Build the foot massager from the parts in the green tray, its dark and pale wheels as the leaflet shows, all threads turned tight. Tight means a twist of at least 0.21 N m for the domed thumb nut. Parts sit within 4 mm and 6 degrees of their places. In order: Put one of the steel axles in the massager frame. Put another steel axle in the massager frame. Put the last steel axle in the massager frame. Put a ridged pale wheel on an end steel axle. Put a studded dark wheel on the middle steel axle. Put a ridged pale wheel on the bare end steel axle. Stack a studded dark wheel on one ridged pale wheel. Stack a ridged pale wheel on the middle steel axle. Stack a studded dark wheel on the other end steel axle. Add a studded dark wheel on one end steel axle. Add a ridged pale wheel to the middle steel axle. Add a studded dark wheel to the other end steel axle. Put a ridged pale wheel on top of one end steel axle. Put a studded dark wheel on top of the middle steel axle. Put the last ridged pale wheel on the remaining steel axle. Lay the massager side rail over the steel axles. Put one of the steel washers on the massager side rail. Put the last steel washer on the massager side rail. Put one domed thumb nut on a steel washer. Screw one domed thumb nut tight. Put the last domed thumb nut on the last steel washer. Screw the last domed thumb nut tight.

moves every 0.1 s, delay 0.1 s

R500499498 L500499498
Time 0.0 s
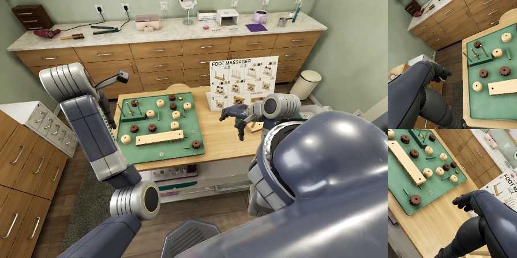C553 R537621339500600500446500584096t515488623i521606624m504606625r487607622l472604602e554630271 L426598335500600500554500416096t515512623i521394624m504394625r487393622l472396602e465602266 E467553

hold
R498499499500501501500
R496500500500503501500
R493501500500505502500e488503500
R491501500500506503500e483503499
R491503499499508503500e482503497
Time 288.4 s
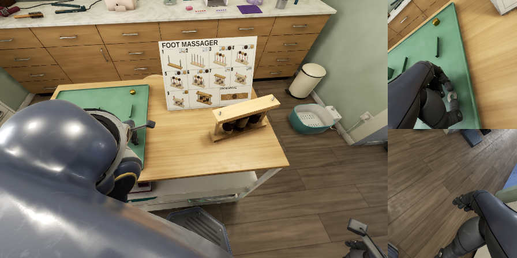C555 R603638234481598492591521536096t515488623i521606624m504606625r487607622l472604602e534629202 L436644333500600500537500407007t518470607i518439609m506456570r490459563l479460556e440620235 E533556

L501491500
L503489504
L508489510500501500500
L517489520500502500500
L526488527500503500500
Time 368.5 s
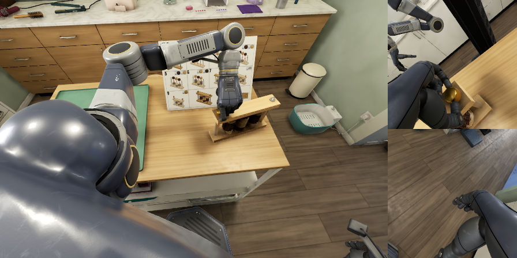C555 R602637233481598492591521536096t515488623i521606624m504606625r487607622l472604602e533628202 L523606335500600500494500600016t517475607i517432608m507455563r490457556l478458551e454560341 E533556

Lm500501506r500501502l500500503
L499499499500497500500i500499499r500502506l501502505
L499499499500490500500m500500506r500501504l500501503e491498499
L499500499500479500500m500500506r500501507l501502505
L499500500500464500500e466503493
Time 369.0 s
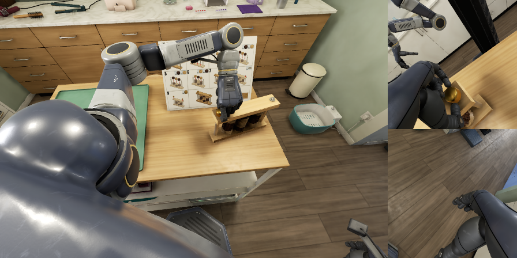C555 R602638233481598492591521536096t515488623i521606624m504606625r487607622l472604602e533628202 L523606335500600500487500599019t516477607i517429608m507456569r490459561l478460555e452560340 E533556

L499499500500454500500
L498499500500451500500l500500501e454501485
L498499500501450500500r500500501l500500501
L499499500501450500500e461487482
L500499499500452499500
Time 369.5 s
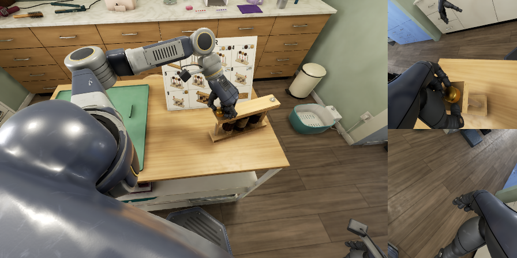C555 R603638233481598492591521536096t515488623i521606624m504606625r487607622l472604602e534628202 L523606336499600500418499557020t516477607i517428607m507456574r490459566l478461559e431560334 E533556

L499499499500457499500e476469485
Re501501500 L499499499501461500500e488455489
L499499498501463500500e498463493
L499500497500465499500e502485498
L499500498499465500500e504508505
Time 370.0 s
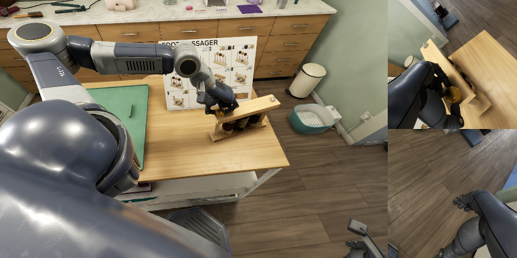C555 R603637233481598492591521536096t515488623i521606624m504606625r487607622l472604602e534629202 L523606336499600500402499479020t516477607i517428607m507456574r490459566l478461560e421543327 E533556

L499500499500461500500e513530513
L500499500501457500500e526535519
Re500500500 L500498500501460500500
L500499499501469500500e532502515
Re498498499 L500499498501481500500
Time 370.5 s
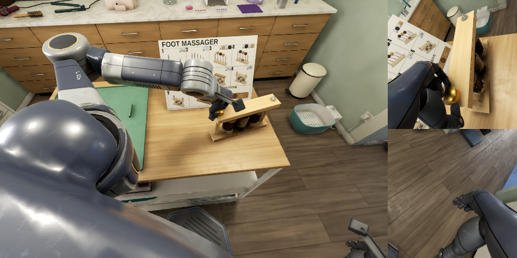C555 R603637233481598492591521536096t515488623i521606624m504606625r487607622l472604602e534629202 L522606336500600499441499419020t516477607i517428607m507456574r490459566l478461560e430552333 E533556

hold
hold
hold
L499500500500500501500i500501500
Lt501495500i501509501
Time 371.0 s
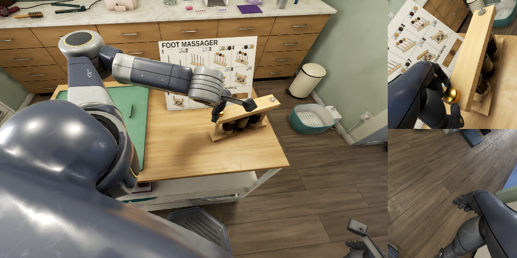C555 R603638233481598492591521536096t515488623i521606624m504606625r487607622l472604602e534628202 L522606336500600500455500411020t516477607i517428607m507456574r490459566l478461560e435552336 E533556

Li501510501
L500499498i501505500
Lt500502499
Lt500499498i501503497r500500499l501500499
Lt500496498i501506497m500500497r500500497l501500497
Lt500494498i501507496
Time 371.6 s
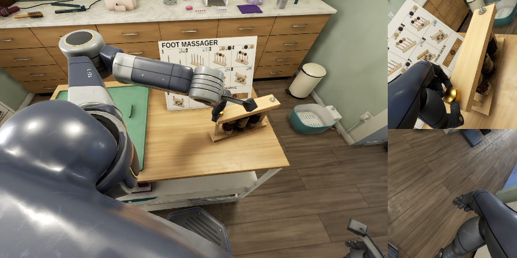C555 R603638233481598492591521536096t515488623i521606624m504606625r487607622l472604602e534628202 L522606336499600500455500411014t517475606i518435608m507456574r490459566l479461560e435552336 E533556

Li501507497m500500497r500500497l501500497
L500499499500505500500t500494498i501508497m500500497r500500497l501500497
L499499499500512500500m500500497
L500499499499524500500m500500497r500500497l500500498
L500499499499536500500t500495498m500500497r500499497l500500498
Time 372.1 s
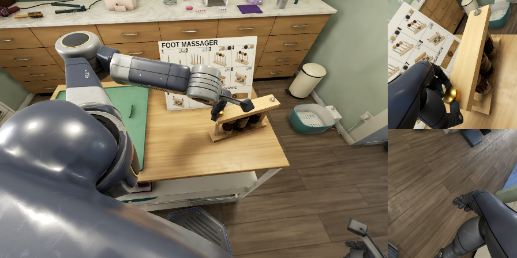C555 R602638233481598492591521536096t515488623i521606624m504606625r487607622l472604602e534628202 L522606336499600500448500415011t517472606i518435608m507456569r490460561l479461555e432552335 E533556

L500499499500541499500t500497499i501507498m500500497l500499498e471499482
L500499499500540499500t500496498i501508497m500500497r500499497l500499498
L500499499500539500500m500500497
L501500499500539500500i502509496m500499498r500499498l500499499
L501500499500539500500
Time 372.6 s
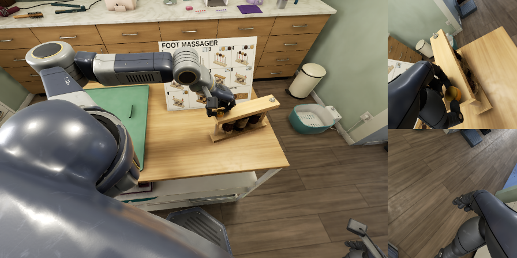C555 R603638233481598492591521536096t515488623i521606624m504606625r487607622l472604602e533628202 L522606336499600500404499471011t518472606i517435608m507456564r490459557l479460552e420555328 E533556

L500499498500534499500m500499499r500499499l500499499
L500499498500527499500t499497498i501507497r499499499l500499499
L500499498500517500500t499499499i501505498l500499500
L499499498500507500500t499500499m500500502r500500501l500500501
Lr500500502l501501502
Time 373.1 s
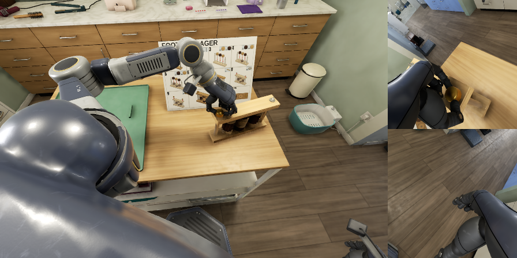C555 R602638233481598492591521536096t515488623i521606624m504606625r487607622l472604602e533628202 L523606336500600500403500526012t518472606i518435608m507455562r490457556l478458551e424564330 E533556

Lt499499499i501506498m500501502
Lt499497498i501507497
Lt499493497i501511495
Lt500487495i503516492
Lt501483492i504520488m500499499r500500499l500499499
hold
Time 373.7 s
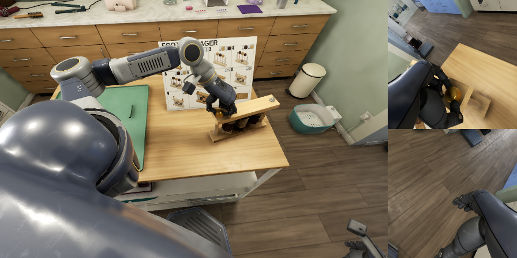C555 R602638233481598492591521536096t515488623i521606624m504606625r487607622l472604602e533628202 L523606336500600499404500528011t517472606i518436608m507456565r490458558l479459553e424565330 E533556

L499499498500505501500m500499498r500499498e504497503
L499499498501512501500
L500499498501519500500l500500499
L500499498500524500500
L500499498500527501500e523501511
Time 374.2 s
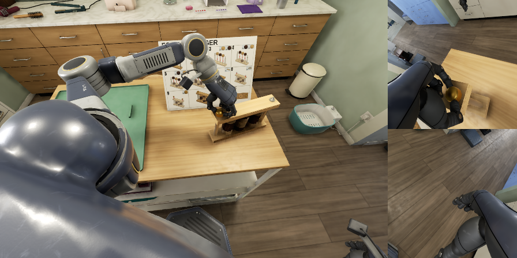C555 R602638233481598492591521536096t515488623i521606624m504606625r487607622l472604602e533628202 L523606336500600500412500548011t518472606i519436609m507455563r490457556l478458551e427565332 E533556

L500499498500529501500
L500499498500530500500e527497511
L499499498500531500500
L499499498500529500500
L499499498500525500500
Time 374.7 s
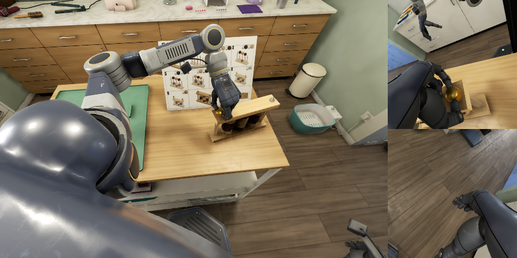C555 R602638233481598492591521536096t515488623i521606624m504606625r487607622l472604602e533628202 L523606336500600500451500587011t519472607i519435609m507455563r490457556l478458551e441565337 E533556

L499499498500522500500e520495505
L499499498500520500500
L499499498500517501500
L499499498501515501500
L499499498501510500500
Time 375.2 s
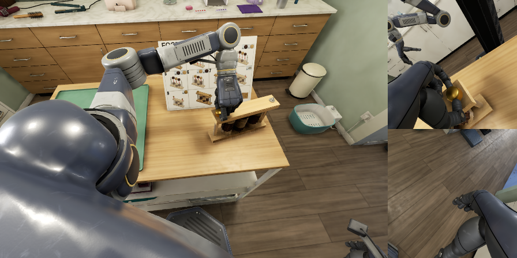C555 R602637233481598492591521536096t515488623i521606624m504606625r487607622l472604602e533628202 L523606335499600500486500599012t522472607i518435609m507455563r490457556l478458551e452564340 E533556

hold
L498499499500502500500
Lt495482491
hold
Lt498484492i503519489
Lt497492497i501509496
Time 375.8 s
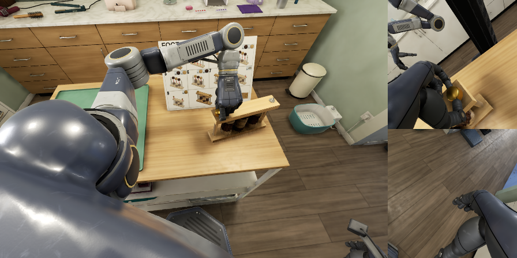C555 R602637233481598492591521536096t515488623i521606624m504606625r487607622l472604602e533628202 L523606335500600500492500600012t522472607i518436609m507455563r490457556l478458551e454563340 E533556

Lt500501500i501500500
Lt501502500i501498500
Lt500504501i500497500
Lt500505501i500496500
Lt497505500i499494499m500501504r500501502l500501501
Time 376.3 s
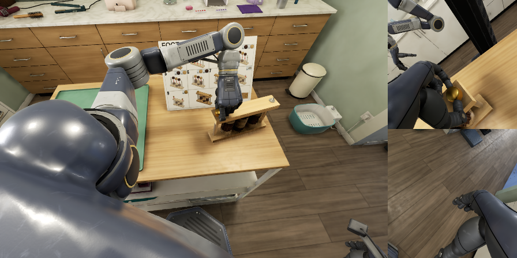C555 R602637233481598492591521536096t515488623i521606624m504606625r487607622l472604602e533628202 L523606335499600500493500600015t523475607i518434609m507455563r490457556l478458551e454563340 E533556

L500500499t496502499i499496499m500501506r500502506l501502506
Lt496500499m500500506r500501504l500501504
Lt497499499m500500506r500503504l501501503
Lm500501505r500502504l500500502
Lm500501504
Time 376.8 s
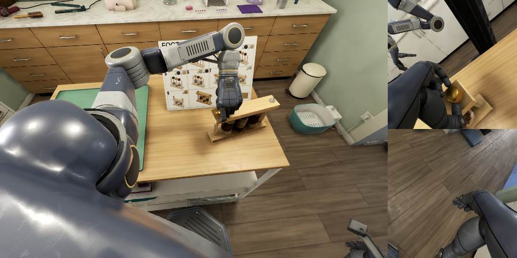C555 R602637233481598492591521536096t515488623i521606624m504606625r487607622l472604602e533628202 L523606335499600500493500600021t518478607i517429608m507455570r490459561l478460555e454563340 E533556

hold
Lr500500502l501500502
hold
L500499499r500499501
L500494499r500499501l500500501
L500488499m500500501e500487501
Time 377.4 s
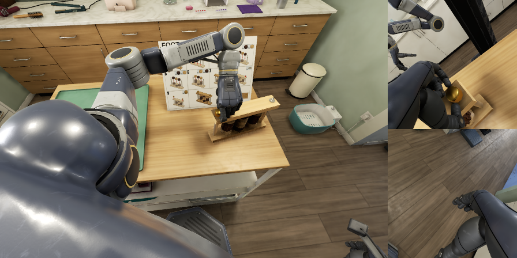C555 R602637233481598492591521536096t515488623i521606624m504606625r487607622l472604602e534629202 L523605335499600500493500600020t517478606i517429608m507457574r490460566l479460558e454563340 E533556

L496481500500497500500e495477501
L491476501500494500500e488479500
L484478503500489500500e480487497
L478483505500484500500e470494494
L475488507500482500500e465497491
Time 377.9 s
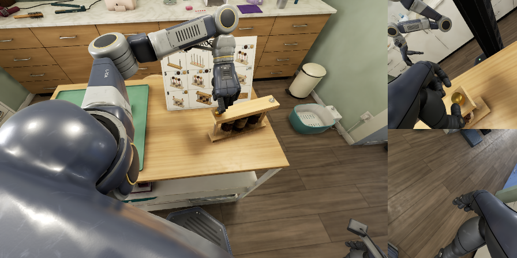C555 R602638233481598492591521536096t515488623i521606624m504606625r487607622l472604602e533628202 L519596336499600500483500599020t517478606i517429608m507457574r490460566l478460559e448555340 E533556

L474492508500482500500e465498489
L474494508500482500500e466498487
Re502502501 L474497509500482500500e467500485
L473499509500482500500e468502484
L473500509500482500500e470502483
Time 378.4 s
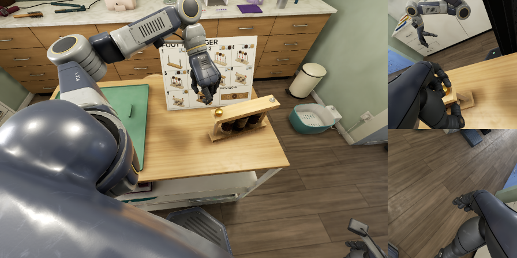C555 R602637233481598492591521536096t515488623i521606624m504606625r487607622l472604602e534629202 L504592342499600500447500585020t517478606i517429608m507457574r490460566l478460559e429554333 E533556

L473501509500482500500e472503482
L473502509500482500500e471503479
L473502509500482500500e474502479
L474502509500482500500e476502479
L474503509500482500500e478503478
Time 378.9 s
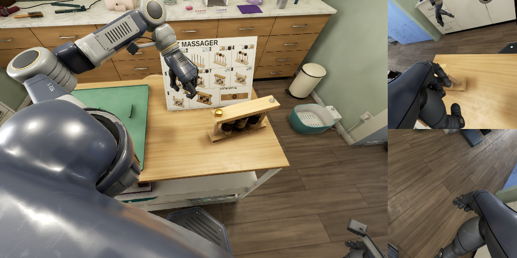C555 R603638233481598492591521536096t515488623i521606624m504606625r487607622l472604602e534628202 L490593347500600500423500564020t517478606i517429608m507457574r490460566l478460559e413555322 E533556

L473503509500482500500e479502478
L473503509501482500500
L474504509501482501500
L474504508500482501500
L474504508500482500500t499500500e486501478
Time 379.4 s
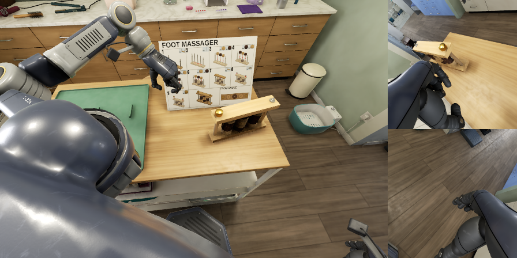C555 R603637233481598492591521536096t515488623i521606624m504606625r487607622l472604602e534629202 L475595353500600500406500533020t517478606i517429608m507457574r490460566l478460559e402557310 E533556

L473504509500482500500e487500478
L473504508500482500500e488501478
L474504508501482500500e489501478
L474504508501482501500
L474504508500482501500
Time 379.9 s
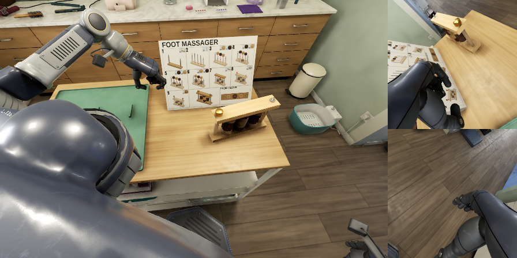C555 R603637233481598492591521536096t515488623i521606624m504606625r487607622l472604602e534629202 L459598359500600500400500495020t516478606i517429608m507457574r490460566l478460559e395557297 E533556

L474504507500482500500
L473505507501482500500e493501479
L473505506501482500500t500501500i499499499e494500480
L473505506500481500500e495503482
L474505506500482500500i500499500e499529487
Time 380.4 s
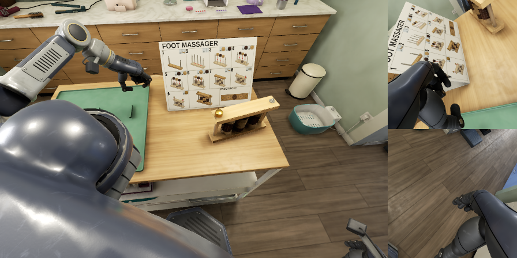C555 R603638234481598492591521536096t515488623i521606624m504606625r487607622l472604602e534628202 L444602363500600500408500460021t516478606i517428608m507457574r490460566l478460559e391559286 E533556

L474504506501482501500e506554493
L473505506500481501500e511556496
L472505505500482500500e513545498
L473505504500482500500e513535498
L473505503500482501500e512528498
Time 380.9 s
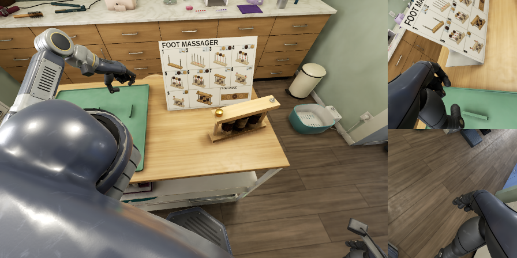C555 R603637234481598492591521536096t515488623i521606624m504606625r487607622l472604602e534629202 L428605367501600500428500431022t516479606i517427608m507457574r490460566l478460559e394581282 E533556

L473505503500482501500e511523498
L473506503500482501500e510520498
L473506503500482501500e509516499
L473505502500482501500e508514499
L473505502501482501500e507512499
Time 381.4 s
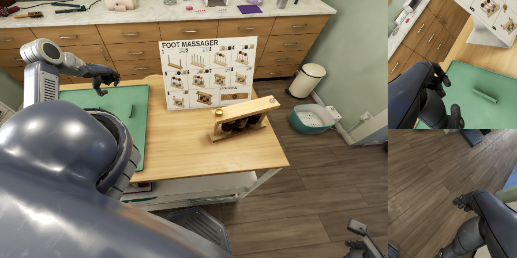C555 R603638234481598492591521536096t515488623i521606624m504606625r487607622l472604602e534629202 L412608370500600500457500410022t516479606i517427608m507457574r490460566l478460559e400594281 E533556

L473505502501482501500e509513500
L473505501500482500500e512515504
L473505500500482500500e514515507
L472506500500482501500e514514508
L473506500500482501500e513512509
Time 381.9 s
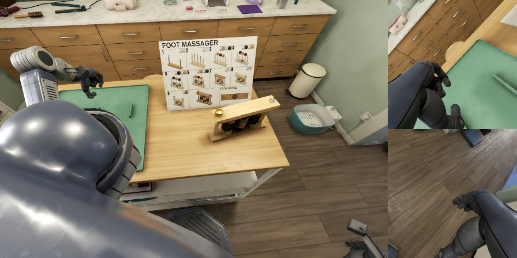C555 R603638234481598492591521536096t515488623i521606624m504606625r487607622l472604602e534629202 L397612371500600500490500400022t516479606i517427608m507457574r490460566l478460559e406602282 E533556

L473506500500482501500e513511511
L473505500500482501500e513510512
L473505500500482501500e513508512
L472506500500482501500e513506513
L473507500500482500500e510504511
